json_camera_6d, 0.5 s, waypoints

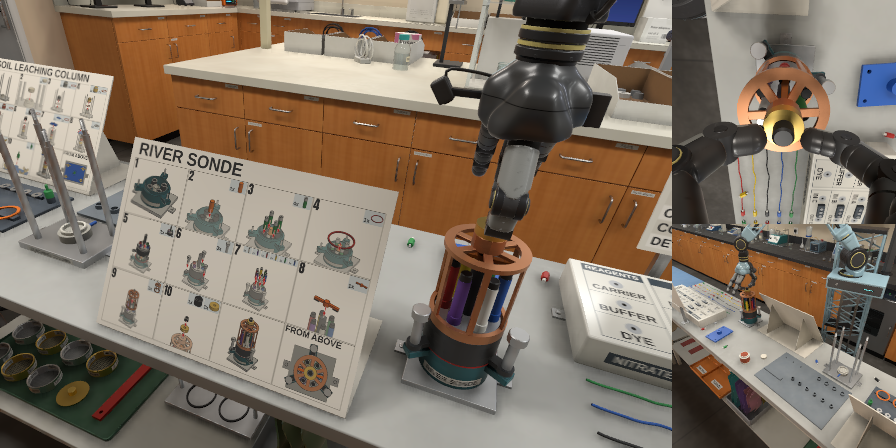R 191 -7 465, -6 86 51, 36 -46 81, 28, tips 0 -27 158, 30 124 157, 0 25 160, -30 124 157. Base. Camera 480, 6 -86 -51
{"arm": {"position": [0.191, -0.007, 0.465], "rotation": [-0.930, -0.231, 0.285, 0.362, -0.458, 0.812], "gripper": 0.028, "thumb": [0.000, -0.027, 0.158], "index": [0.030, 0.124, 0.157], "middle": [0.000, 0.025, 0.160], "ring": [-0.030, 0.124, 0.157]}, "base": [0.000, 0.000, 0.000]}

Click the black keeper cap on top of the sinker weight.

{"arm": {"position": [0.191, -0.002, 0.468], "rotation": [-0.929, -0.233, 0.289, 0.366, -0.457, 0.811], "gripper": 0.024, "thumb": [0.000, -0.024, 0.158], "index": [0.030, 0.124, 0.157], "middle": [0.000, 0.021, 0.160], "ring": [-0.030, 0.124, 0.157]}, "base": [0.000, 0.000, 0.000]}
